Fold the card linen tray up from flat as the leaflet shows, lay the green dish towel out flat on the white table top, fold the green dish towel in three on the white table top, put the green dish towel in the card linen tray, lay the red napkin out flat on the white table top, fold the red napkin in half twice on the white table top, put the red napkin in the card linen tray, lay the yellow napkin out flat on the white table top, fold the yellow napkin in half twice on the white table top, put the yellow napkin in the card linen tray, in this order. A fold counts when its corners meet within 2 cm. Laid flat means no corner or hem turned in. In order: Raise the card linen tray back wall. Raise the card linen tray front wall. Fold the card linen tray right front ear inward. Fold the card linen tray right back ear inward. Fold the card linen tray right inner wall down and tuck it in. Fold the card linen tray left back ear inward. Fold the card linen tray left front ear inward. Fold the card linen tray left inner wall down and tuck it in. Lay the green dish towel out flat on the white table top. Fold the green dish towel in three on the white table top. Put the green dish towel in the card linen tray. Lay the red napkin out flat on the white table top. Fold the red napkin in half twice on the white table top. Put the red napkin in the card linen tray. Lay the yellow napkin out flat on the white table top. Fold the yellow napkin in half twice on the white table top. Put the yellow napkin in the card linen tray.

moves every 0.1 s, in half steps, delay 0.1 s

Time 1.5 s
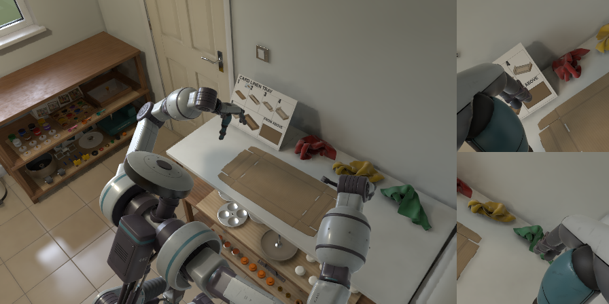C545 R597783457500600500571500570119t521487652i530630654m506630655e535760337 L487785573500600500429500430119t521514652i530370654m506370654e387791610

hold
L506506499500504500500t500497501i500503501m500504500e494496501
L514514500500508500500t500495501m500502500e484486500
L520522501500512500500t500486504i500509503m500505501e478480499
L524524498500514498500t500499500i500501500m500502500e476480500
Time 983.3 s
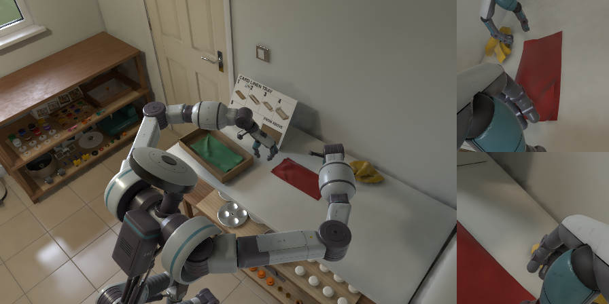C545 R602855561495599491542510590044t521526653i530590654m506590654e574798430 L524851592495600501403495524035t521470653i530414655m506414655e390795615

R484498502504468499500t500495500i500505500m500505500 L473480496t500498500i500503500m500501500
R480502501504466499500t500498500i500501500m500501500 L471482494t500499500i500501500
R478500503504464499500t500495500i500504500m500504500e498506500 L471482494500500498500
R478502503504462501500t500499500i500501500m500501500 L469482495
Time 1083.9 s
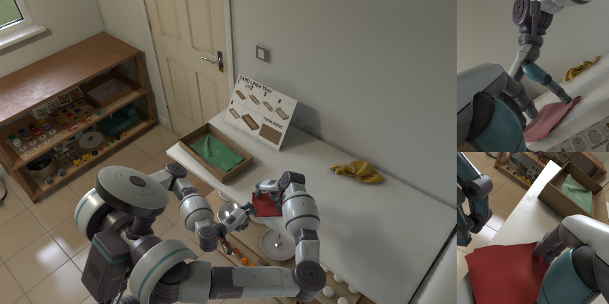C545 R526868530500600500428500570114t521491653i529625655m506625655e548820404 L501865504546574548448567447050t521477653i530407655m506407654e408854564

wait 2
R502504500m500501500
R502504500500500500500
R504504501
R507504505i500500501
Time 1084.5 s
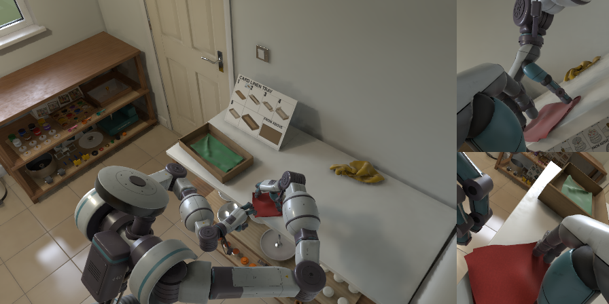C545 R526868531500600501428499569114t521491653i530625655m506625655e548820403 L501865504546574548448567447050t521477653i530407655m506407654e408854564

R507504507
R507504507
R509504507
R509504509i499500500
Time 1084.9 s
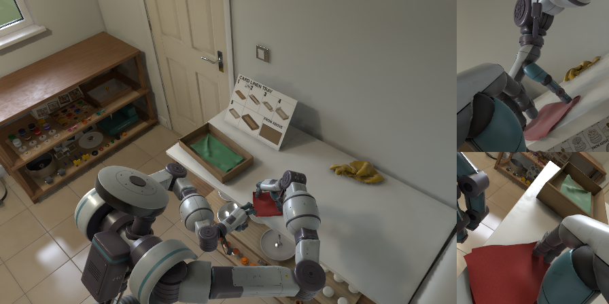C545 R527868532500600501428499569114t521491653i530625655m506626655e548820405 L501865504546574548448567447050t521477653i530407655m506407654e408854564

R509504509t500501500m499499500
R507504507
R507504507
R507504507
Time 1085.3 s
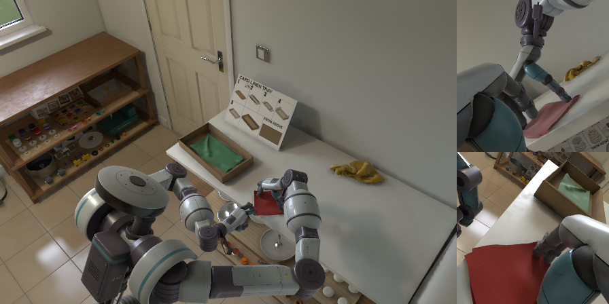C545 R528868533500600501428499569114t522491653i530625655m505626654e548820406 L501865504546574548448567447050t521477653i530407655m506407654e408854564

hold
R505504503
R502504502
Rm501500500
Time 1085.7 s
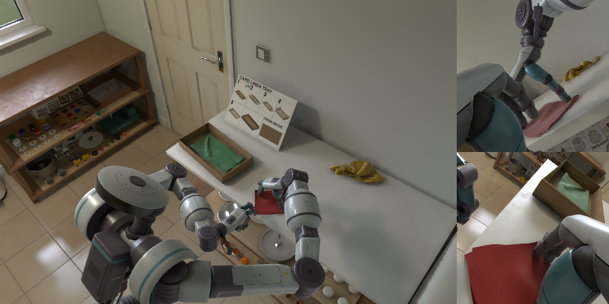C545 R529868534500600501428499569114t522491653i529625655m505625654e548820407 L501865504546574548448567447050t521477653i530407655m506407654e408854564

hold
Ri501500500
R502500500t500502500
R502482500t500503500
R502464500500502502500t500503501i500498500m500498500
R508446497505510503500t499505501
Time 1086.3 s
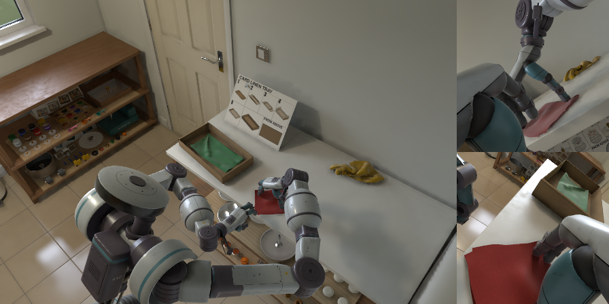C545 R530867534500600501428500569112t522493653i530625655m506625654e548820407 L501866504546574548448567447050t521477653i530407655m506407654e408854564

R517442491507516507500t499503500e505480469
R534442485509520509500i500497500m500496500
R547448479512522510500t500501500i500499500m500498500
R551460478509520509500t500507501i500494501m500496500
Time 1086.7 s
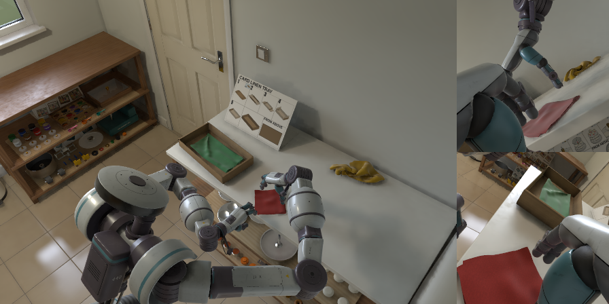C545 R533856533496600505435494576105t521497653i530623655m506623654e549816402 L501865504546574548448567447050t521477653i530407655m506407654e408854564

R545472479507516507500t500501500i500499500
R527486490505508503500i500501500m500499500
R510496497t500505500i500498500m500498500
Rt500499499i500500499
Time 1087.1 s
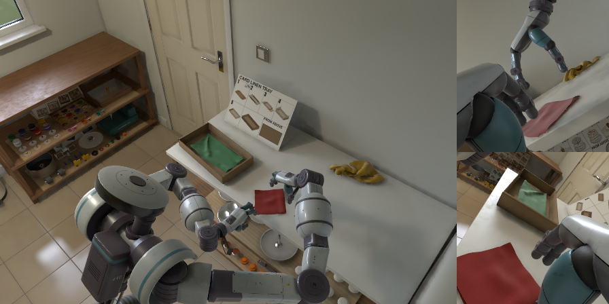C545 R541849529492599511445486582100t521499654i530620655m506619654e549816394 L501866504546574548448567447050t521477653i530407655m506407654e408854564

Rt500499500i500501500m500499500
Ri500500499 Lt501502500i500498500m500498500
Rt500498500 L503502504498500502500t501503500i500497500m500497500e491512497
L506506511496500503500t500502500i500499500m500498500e483520496
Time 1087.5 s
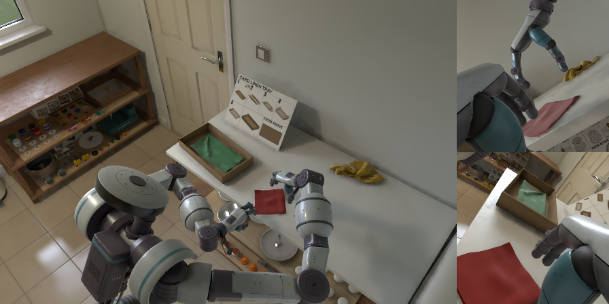C545 R541849529492599511445486582100t521499653i530620655m506618654e549816394 L501866504546574548448567447050t521477653i530407655m506407654e408854564

L509510519495500505500t500504500i500496500m500496500
L513512522495500505500t500502500i500498500m500499500
L520512525495500505500t500505500i500495500m500496500
L524514527495500505500t500501500i500499500m500499500
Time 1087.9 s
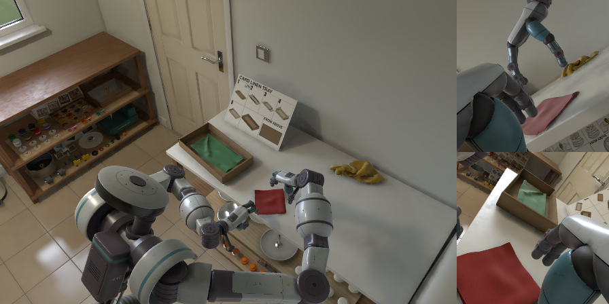C545 R541849529492599511444486582100t521498653i530618654m506618654e549816394 L503867507544577546446563444058t521481653i530403655m505403655e405857565

L529514530495500505500t500504500i500496500m500496500e489492510
L531516532494500503500t500501500i500499500m500499500e491492509
L524520523t500504500i500496500m500495500e491498505
L512524512t500507500i500494500m500494500
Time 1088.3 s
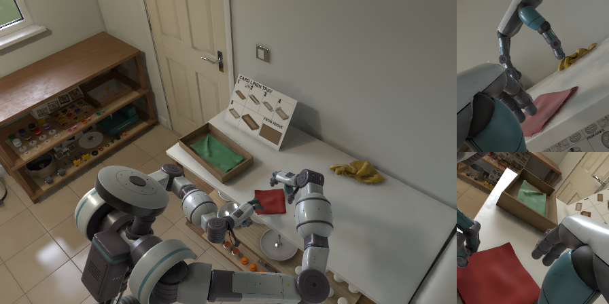C545 R541849529492599511444486582100t521498653i530618654m506618654e549816394 L509870513541580543444560442064t521484653i530400655m505400655e403856566

L505514503t500506500
L500506502500500500500
L500500500
hold
hold
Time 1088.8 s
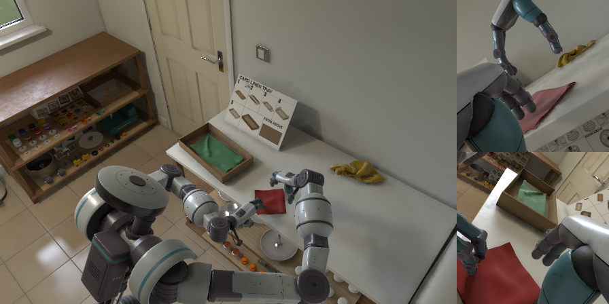C545 R541849529492599511444486582100t521498653i530618654m506618654e549816394 L510874514541581543444559442076t521490653i530394655m505394654e402857566

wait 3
L500498498
hold
L500500500
hold
hold
L500502500
L500506500
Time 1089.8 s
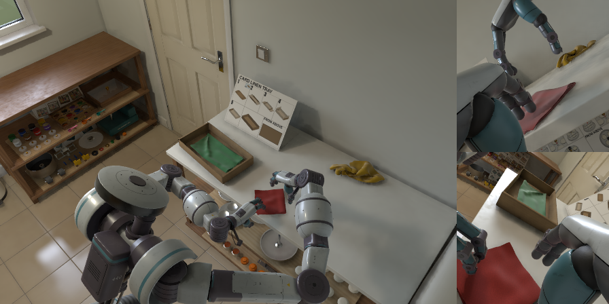C545 R541849529492599511444486582100t521498653i530618654m506618654e549816394 L510874514541581543444559442076t521490653i530394655m505394654e402857566

L500508500
L500508500
L500506500
L500504500
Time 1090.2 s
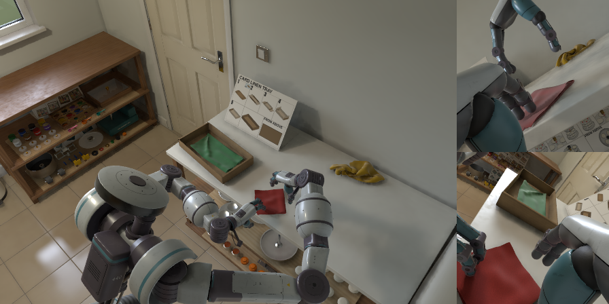C545 R541849529492599511444486582100t521498653i530618654m506618654e549816394 L510875514541581543444559442076t521490653i530394655m505394654e401858566

L500502500
L500502500
L500502500
hold
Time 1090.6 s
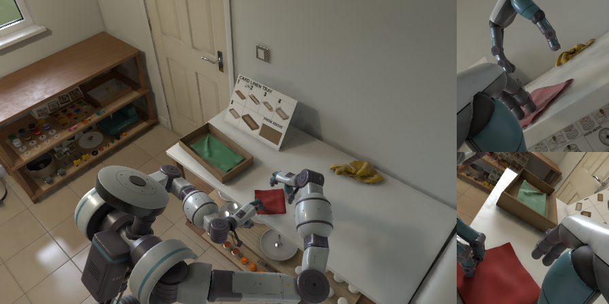C545 R541849529492599511444486582100t521498653i530618654m506618654e549816394 L510876514541581543444559442076t521490653i530394655m505394654e401858566

Lm501499500
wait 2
L500502500i499500500
hold
L500504500
Lm499500500
Lm499501500
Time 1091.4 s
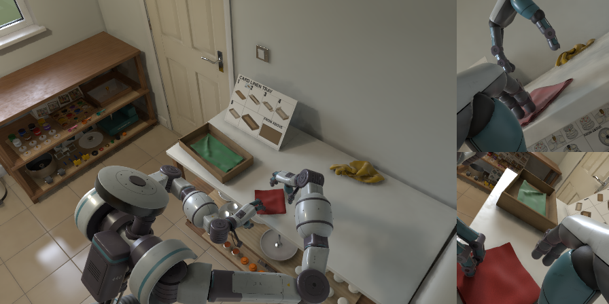C545 R541849529492599511444486582100t521498653i530618654m506618654e549816394 L510876514541581543444559442078t521491653i529393655m506393654e401858566

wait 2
Lm500501500
L500502500
L497502496
L495504495i501501500
L495504493
L493502493m501502500
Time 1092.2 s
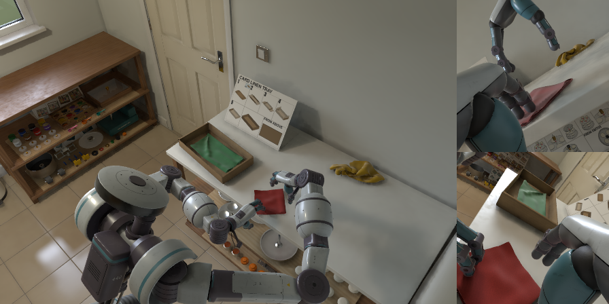C545 R541849529492599511444486582100t521498653i530618654m506618654e549816394 L510876514541580543444559442078t521491653i529393655m505392654e401859565

L493502493
L493504493
L495504495
L495502497m500503500
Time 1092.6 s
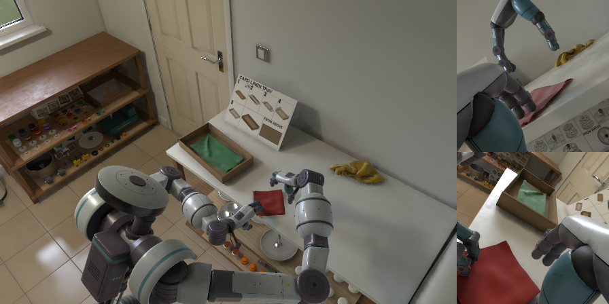C545 R541849529492599511444486582100t521498653i530618654m506618654e549816394 L508876512541580543444559442078t521491653i530393655m506392654e401859565

L498502498i499502500
hold
Li499502500m499503500
L500504500i500502500
L500504498
L497502496i500502500
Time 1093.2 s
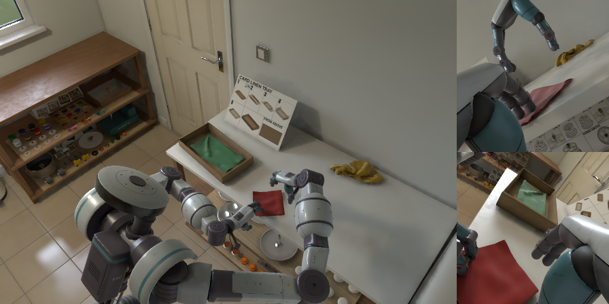C545 R541849529492599511444486582100t521498653i530618654m506618654e549816394 L508876512541580543444559442077t521491653i530393654m506393654e401860565

L495502495
L493504495i500502500
L493504493
L491502491
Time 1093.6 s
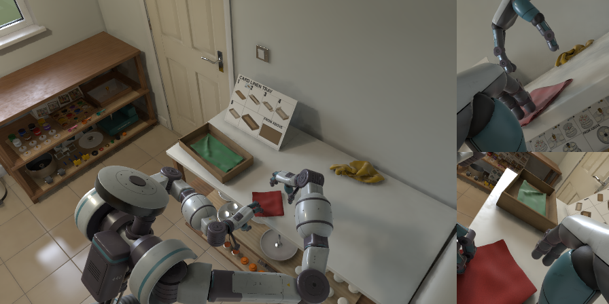C545 R541849529492599511444486582100t521498653i530618654m506618654e549816394 L507876511541580543444559442077t521491653i530393654m505393655e401860564

L491502491m501502500
L491504491
L493504491
L493504491
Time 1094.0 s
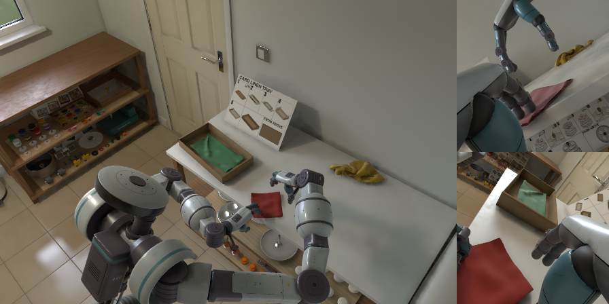C545 R541849529492599511444486582100t521498653i530618654m506618654e549816394 L505876509541580543445559442077t521491653i530394654m506393655e401861564

L493502493
L493502493
L493502493
L493502495
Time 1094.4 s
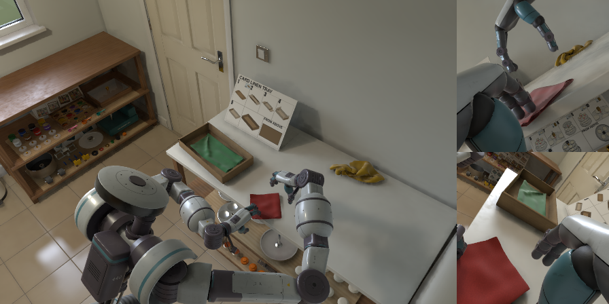C545 R541849529492599511444486582100t521498653i530618654m506618654e549816394 L504876508541580543444559442077t521491653i530394654m506393655e401862563

L495502497
Li501502501m499502500
hold
hold
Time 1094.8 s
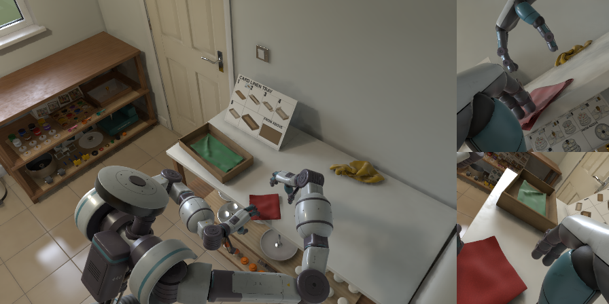C545 R541849529492599511444486582100t521498653i530618654m506618654e549816394 L503876507541580543444559442077t521491653i530393655m506393655e401863562

Li500502500
L500492500
L500484500
L505484505i500501500
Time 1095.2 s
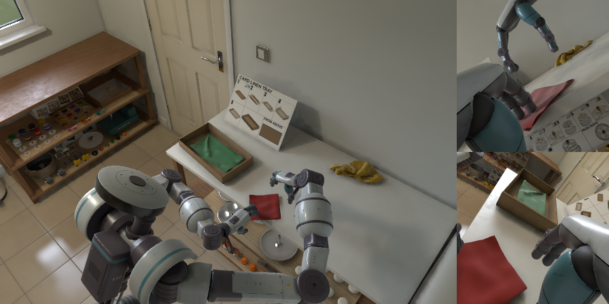C545 R541849529492599511444486582100t521498653i530618654m506618654e549816394 L503875507541581543444559442076t521491653i530395655m505395655e401862562

L508494511i500499500m500499500
L515502522i500498500e496488511
L521504529i500499500e494486513
L525502531e496488513
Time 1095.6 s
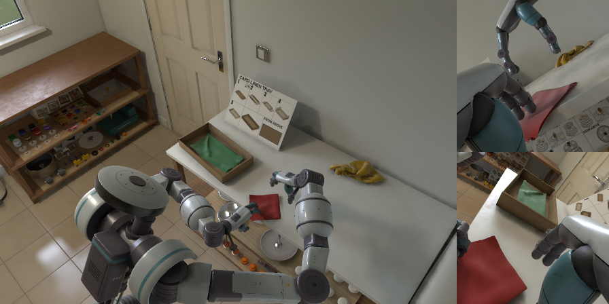C545 R541849529492599511444486582100t521498653i530618654m506618654e549816394 L505874510541581543444559442076t521491653i530394655m505394655e401861563

L522500525t500499501m501500500e497492509
L519498519
L517496516t500497500m500502500
L512496510t500497500i500503500m500504500
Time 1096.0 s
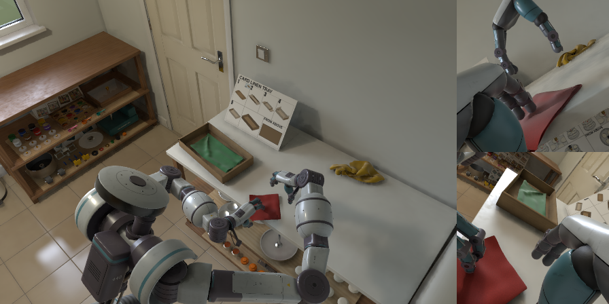C545 R541849529492599511444486582100t521498653i530618654m506618654e549816394 L510874515541581543444559442076t521490654i530394655m506394655e401859565

L505494505t500497500m500505500
L502492502t500496500i500503500m500505500
L500492502i500504500m500505500
L500492500t500497500m500505500
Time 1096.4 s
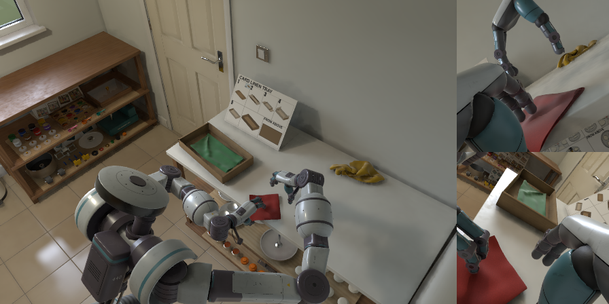C545 R541849529492599511444486582100t521498653i530618654m506618654e549816394 L511873516541581543444559442067t521486654i530397655m506400655e401858566

L500494500t500497500i500505500m500505500
L500494498t500496500i500505500m500505500
L498494498t500495500i500505500m500505500
L497496496i500506500m500505500
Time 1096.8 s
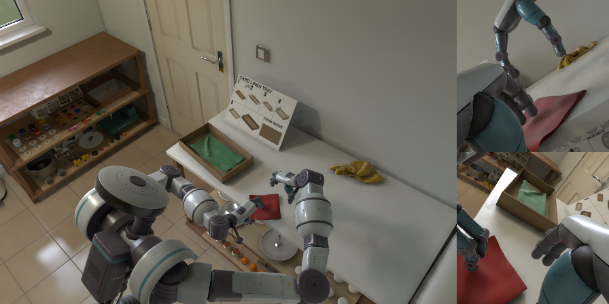C545 R541849529492599511444486582100t521498653i530618654m506618654e549816394 L511871516541581543444559442057t521482654i530403655m506406655e401858566

L495496497t500495500i500506500m500505500
L495496497i500507500m500505500
L497494496t500494500i500507500m500505500
L497494496i500507500m500505500e504492501
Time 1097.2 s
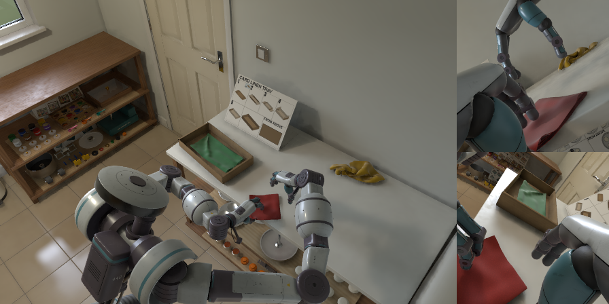C545 R541849529492599511444486582100t521498653i530618654m506618654e549816394 L510870515541581543444559442045t521477654i530411655m506412655e401858566

L497494494t500494500i500506500m500505500
L495496497t500495500i500506500m500505500
L495498495t500494500i500505500m500505500
L497496496t500494500i500505500m500505500
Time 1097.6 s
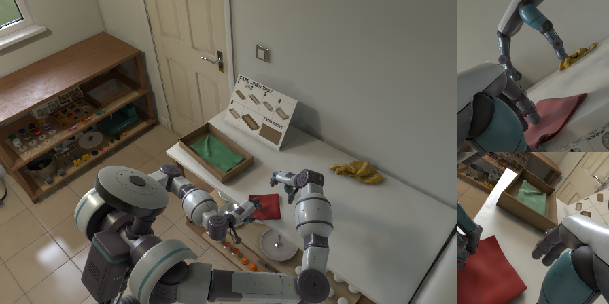C545 R541849529492599511444486582100t521498653i530618654m506618654e549816394 L509869514541581543444559442032t522471654i530418655m506418655e402857566

L497496496t500493500i500505500m500505500
L495496497t500494500i500505500m500505500
L495496497t500494500i500505500m500505500
L495498497t500494500i500505500m500505500
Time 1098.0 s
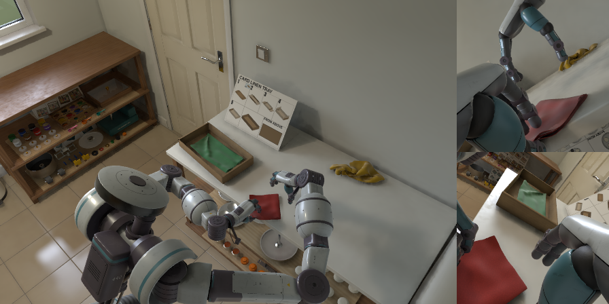C545 R541849529492599511444486582100t521498653i530618654m506618654e549816394 L508868513541581543444559442018t522463654i530425655m506425655e402857566

L495498497t500494500i500505500m500505500
L495498495t500494499i500507499m500506499
L495498495t499494499i500508499m500506499
Lt499495500i500507500m500505500
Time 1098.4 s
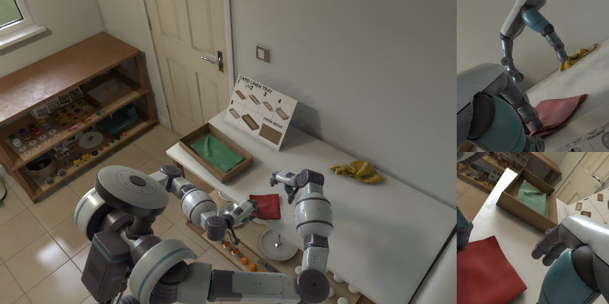C545 R541849529492599511444486582100t521498653i530618654m506618654e549816394 L507868512541581543444559442005t522456653i530431655m506431654e402858565

Lt500495500i500506499m500504500
Lt500499500i500507499m500505500
Lm500506499
Lt500490497i499506498m500502498
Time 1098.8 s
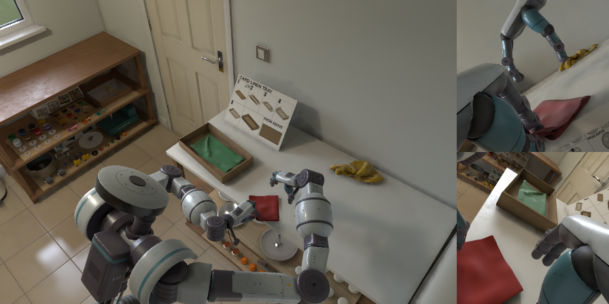C545 R541849529492599511444486582100t521498653i530618654m506618654e549816394 L507868512541581543444559442003t521459655i530436655m506435655e402858565

Lt501485496i499508497m500502498
Lt501481495i499511496m500502498
hold
Lt501483495
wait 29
R515498492502502502500 L500494500498500502500
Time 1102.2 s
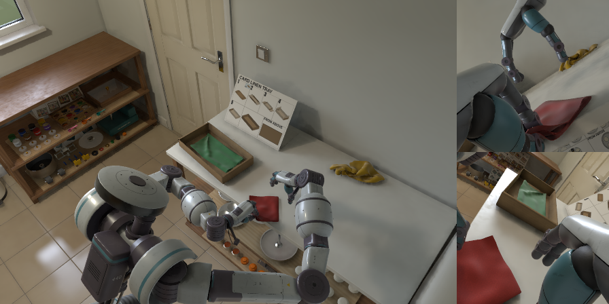C545 R541849529492599511444486582100t521498653i530618654m506618654e549816394 L507868512541581543444559442002t521457654i530436655m505434655e402858565

R530494483505502503500 L502488502
R537492478507502505500e500498474 L502484502496500503500e507488505
R535492478507502505500 L503482504496500503500
R535490480507504505500 L503476504496500503500
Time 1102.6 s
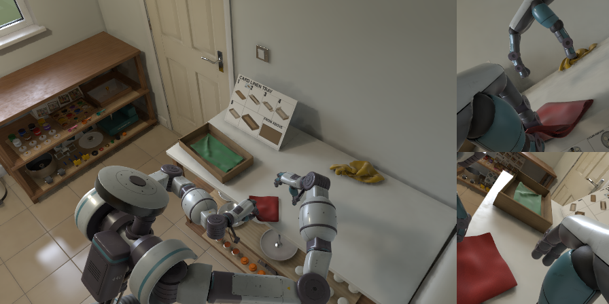C545 R547848526490598515446482582100t521498653i530618654m506618654e549816391 L507865512540582541443557441002t521457654i530436655m505434655e403857566

R537490478507504505500 L503472504497500505500
R539490478509504505500 L505466503495502507500
R539490478509502505500 L509460507495504507500e511478508
R537490478509502505500 L510452513491504507500e510472513
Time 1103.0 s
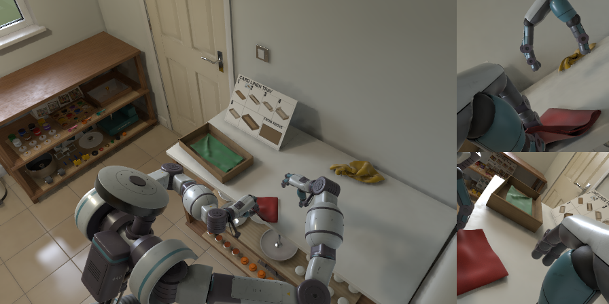C545 R554846522487597521449475582100t521498653i530618654m506618654e548817386 L508859513537585538441553440001t521457654i530436655m505434655e405855566

R537486476509504505500 L511446517489506510500e508468515
R533486477509504507500 L511436521488508512500e508466515
R531488477509504507500 L512432524490508512500e508462515
R531492479507504505500 L514432526490508512500e508462515
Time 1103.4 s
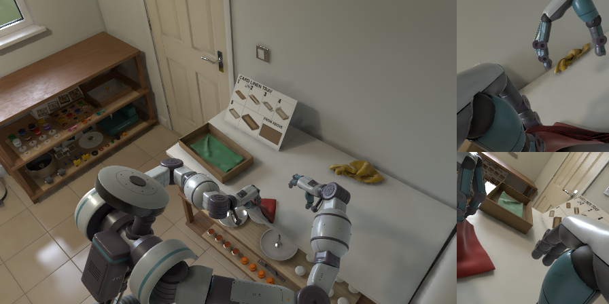C545 R562843518484595528452468582100t521498653i530618654m506618654e547818381 L510848516532590530434544439001t521457654i530436655m505434655e407848569

R530490481507504503500 L514436526488508512500e508462515
R526492482507504503500 L512438526488510514500
R522494483507504503500 L510440527490510514500
R520494487505502503500 L508442527490510512500
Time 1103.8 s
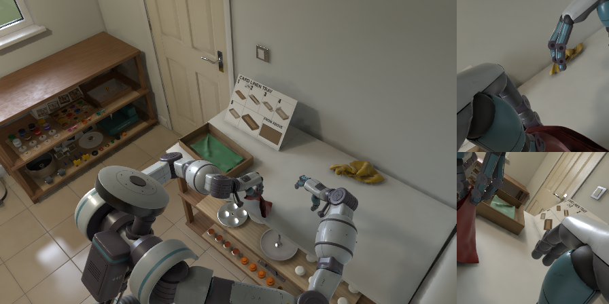C545 R567841514482593533455463581100t521498653i530618654m506618654e547819377 L513835521525594521427533440001t521457654i530436655m505434655e408840572

R517492489505502503500 L508444525490510512500
R513496492505502503500 L504448526491510509500e500464514
R511496492 L499452522493512507500
R507496495502502502500 L495456523495512507500
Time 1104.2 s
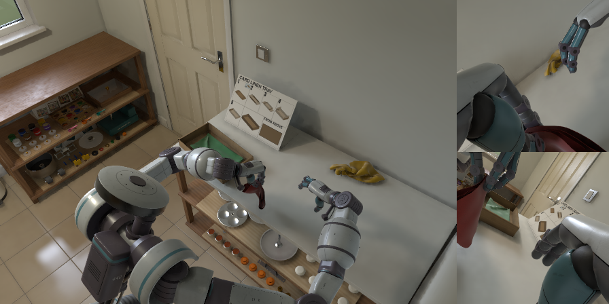C545 R570840512480591536457459580100t521498653i530618654m506618654e546820375 L514824526519597513420523444001t521457654i530436655m505434655e410834574

R505496495502502502500 L491458522495510507500
R505498495502502502500e499494492 L491460522497508507500
R506498497 L491464522497508505500e481458521
R504496497502502500500 L489468522497510505500e472446529
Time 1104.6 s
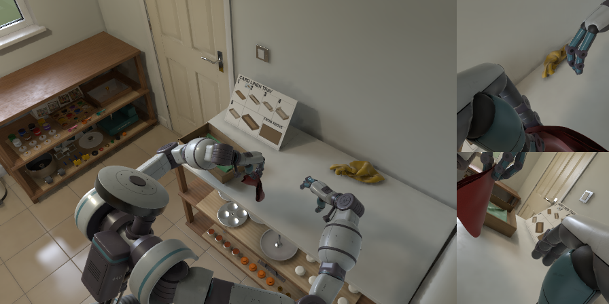C545 R572839511480590538459457580100t521498653i530618654m506618654e546820374 L512816530515598509415517450001t521457654i530436655m505434655e408828577

L489472522497508505500e475456524
R502498500502500500500 L492484513
hold
hold
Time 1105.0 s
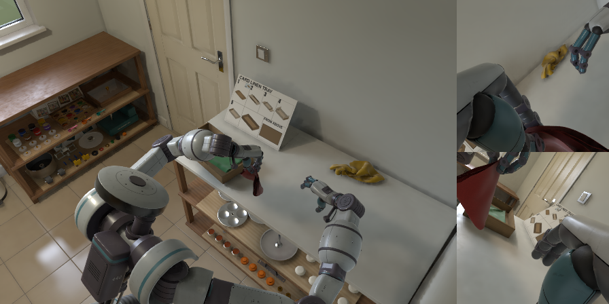C545 R572839511480590539459456580100t521498653i530618654m506618654e546819373 L510811534513599507413514453001t522457654i530436655m505434655e404820581

hold
hold
hold
hold
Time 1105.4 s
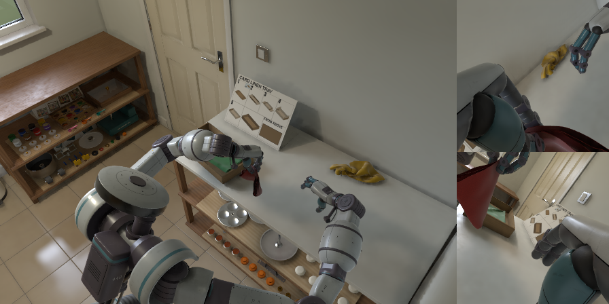C545 R572839510480590539459456580100t521498653i530618654m506618654e546820373 L510811534513599507413515453001t522457654i530436655m505434655e404820581

hold
hold
hold
hold
